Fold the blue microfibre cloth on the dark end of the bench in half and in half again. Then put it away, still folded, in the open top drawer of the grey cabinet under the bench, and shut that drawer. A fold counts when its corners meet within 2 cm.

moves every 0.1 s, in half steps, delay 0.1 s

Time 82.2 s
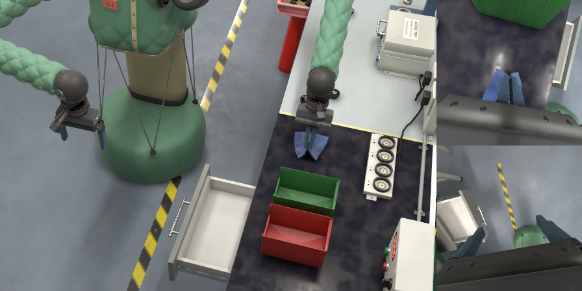C549 R411814526500600500404500527110e315775608 L579845552490593464404500527004e606745688

hold
L498496502500502500524
hold
L498496502500500500500
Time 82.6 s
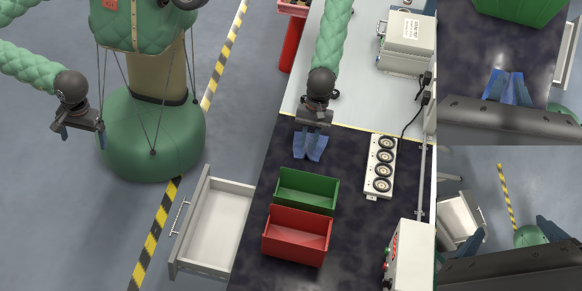C549 R411814526500600500404500527110e315775608 L579845552490593464404500528028e606746688

hold
L498492500504500498500
L498490496512500496500
L498486496520500495500
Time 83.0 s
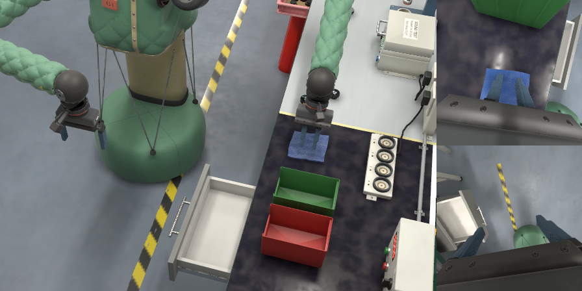C549 R411814526500600500404500527110e315775608 L578844551491594468404500527028e606746686

L500482500526500495500e500514446
L500476508530500493500
L504472516532500491500
L503474520530500491500
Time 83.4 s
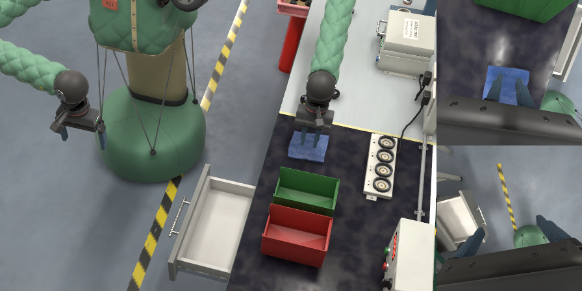C549 R411814526500600500404500527110e315775607 L579841552496599488404499527028e605746678

L503480518524500493500
L502486512516500494500
L500492506
hold
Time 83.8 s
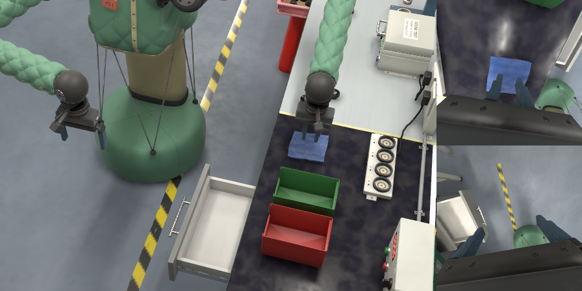C549 R411814526500600500404500527110e315775608 L580838554500600500404500527028e604745674

hold
hold
L500496506500510500500
L500498510500520500500
L502500512500528500500
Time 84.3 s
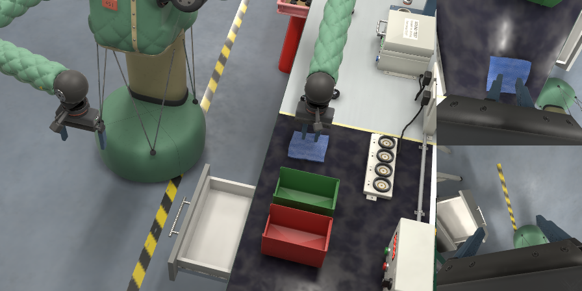C549 R411814526500600500404500527110e315775608 L580838555500600500405500532028e604746675

L502502514500534500500
L504502516500538500500
L502500516500538500500
L501500518500540500500
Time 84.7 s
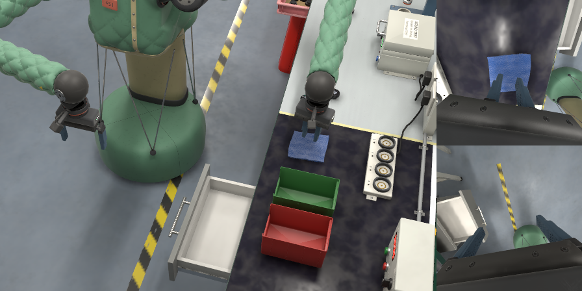C549 R411814526500600500404500527110e315775608 L580840557500600501416500554028e605747677

L501502518500540500500
L504502516500538500500
L504502516500538500500
L502500516498538500500e502508498
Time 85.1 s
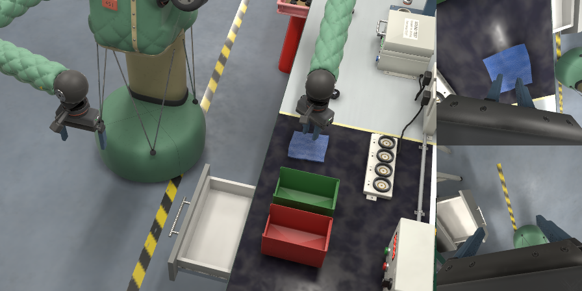C549 R411814526500600500404500527110e315775608 L581841561500600501435499576028e606748680

L502500516498538500500
L501500518500540500500
L503502518500540500500
L504502516500540500500
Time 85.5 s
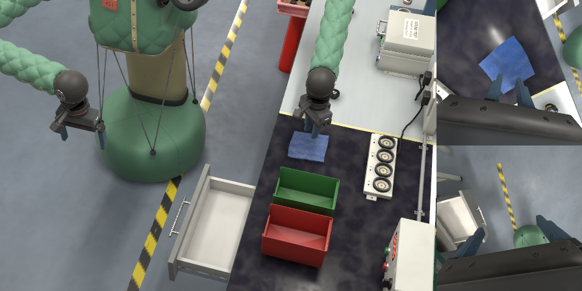C549 R411814526500600500404500527110e315775608 L582842564500600500459500591028e606747683

L502502516500538500500
L502502516500538500500
L504500516500538500500
L504500516500538500500
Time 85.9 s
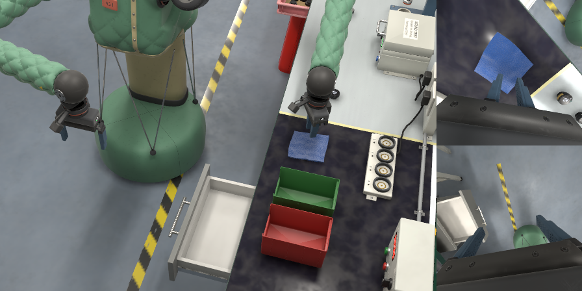C549 R411814526500600500404500527110e315775608 L583843567499600500487500599028e607748686

L501502518500538500500
L502502516500538498500
L502502516500536498500
L502500512498528500500
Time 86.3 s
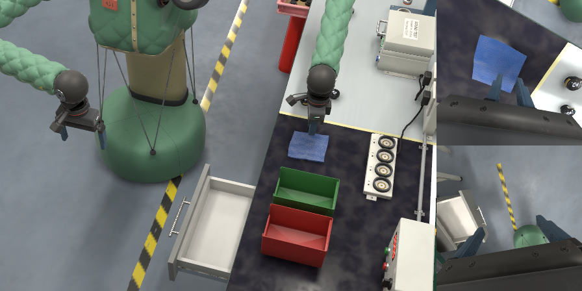C549 R411814526500600500404500527110e315775608 L583844570500600500515500599028e607749688

L502498510498520500500
L500498506500512500500
hold
hold
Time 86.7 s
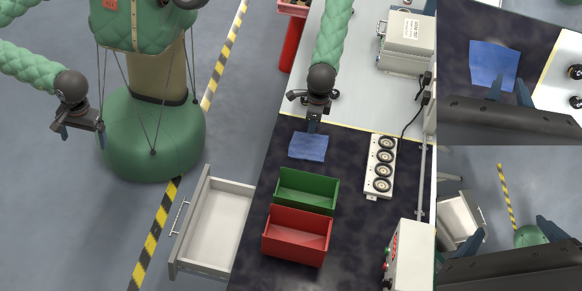C549 R411814526500600500404500527110e315775608 L584845571500600500528500596028e607749690

hold
L500498502500498500500
L500512502500492500500
L502526500500488500500
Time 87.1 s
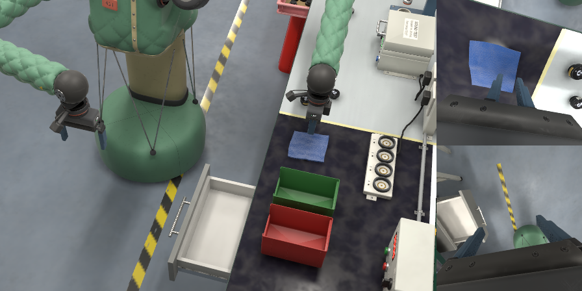C549 R411814526500600500404500527110e315775608 L584846571500600500525500597028e608749689

L502532498500488500500
L502528500500492500500
L500522502
L500514502498498500500
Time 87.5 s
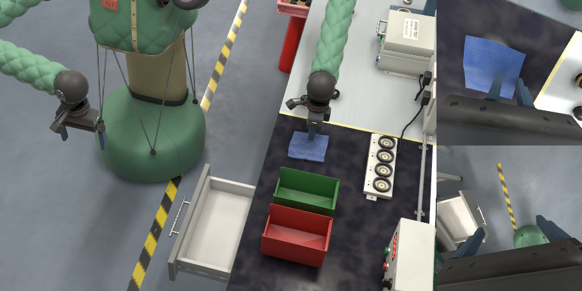C549 R411814526500600500404500527110e315775607 L584853570500600500519500598028e608751687

L500508502
L498504502
L498502502
L498500502
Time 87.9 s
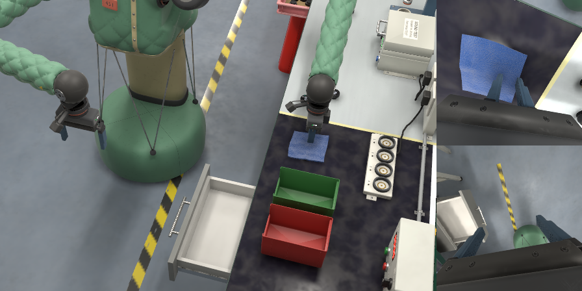C549 R411814526500600500404500527110e315775608 L584855570500600500519500598028e608752686

hold
L500498502
hold
hold
L498498502
hold
L498500502
hold
L500500502
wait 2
L498500502500500500497
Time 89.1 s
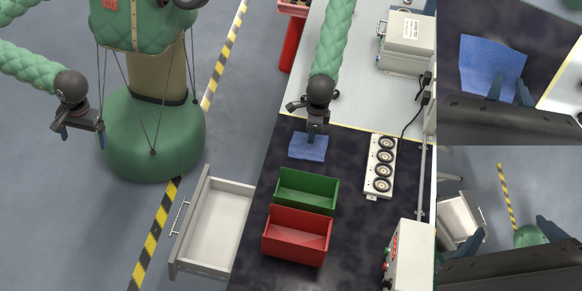C549 R411814526500600500404500527110e315775607 L584855570500600500519500598028e608752686

L498502502
hold
L500500502500500500497
hold
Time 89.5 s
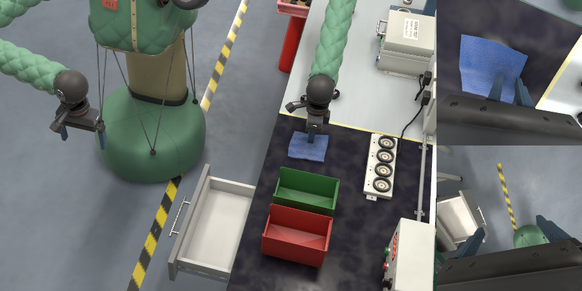C549 R411814526500600500404500527110e315775607 L584855570500600500519500598022e608752686

L500502502500500500497
hold
L498502504500500500497
hold
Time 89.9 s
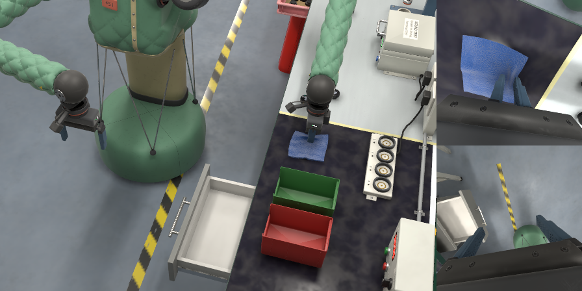C549 R411814526500600500404500527110e315775607 L584855570499600500519500598016e608752686

L498500502500500498497
hold
L500502502500500500497
hold
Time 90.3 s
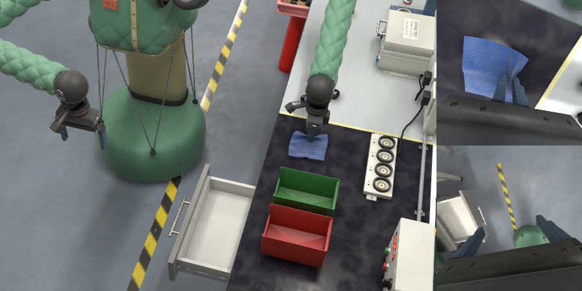C549 R411814526500600500404500527110e315775607 L584855570500600500519500598011e608752686

L500502504500500500497
hold
L498500502500500500497
hold
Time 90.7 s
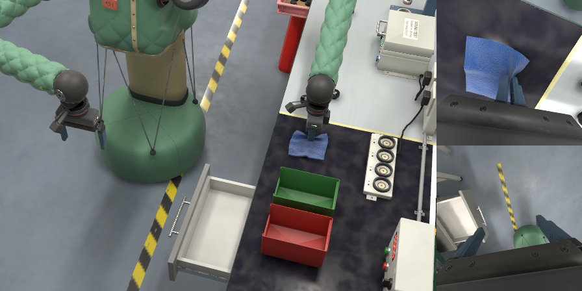C549 R411814526500600500404500527110e315775607 L584855570500600500519501598004e608752686

L498502502
hold
hold
L498478500502502500507
L498460496
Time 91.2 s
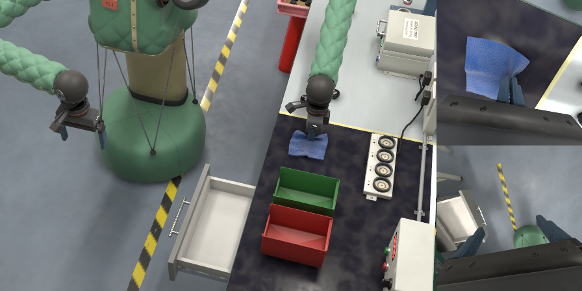C549 R411814526500600500404500527110e315775607 L584854570500600500519500598004e608752686

L496450490
L494454486
L493464480
L493474474
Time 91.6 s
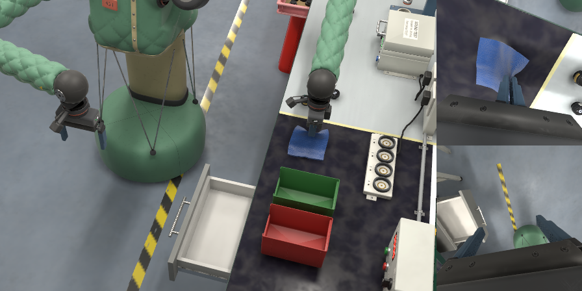C549 R411814526500600500404500527110e315775608 L583845567500600500520500598004e608752685

L493488472
L493500472
L493516474
L495524478
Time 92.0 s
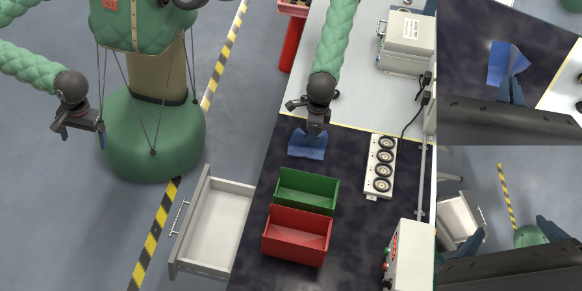C549 R411814526500600500404500527110e315775607 L582846560500600501520499598004e609757680

L494534486
L496534494
L496522498
hold
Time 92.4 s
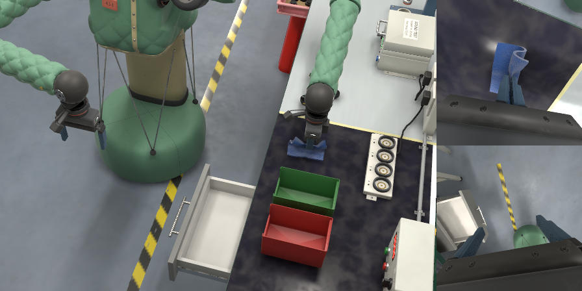C549 R411814526500600500404500527110e315775608 L581853558500600501520499598005e610761676

hold
hold
L500498500500500500525
L498498498
L496496490
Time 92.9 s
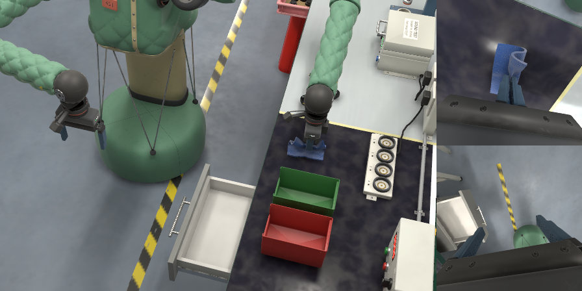C549 R411814526500600500404500527110e315775608 L581853557500600501520499598012e610762676

L494494484
L495492480
L495488480
L495482482
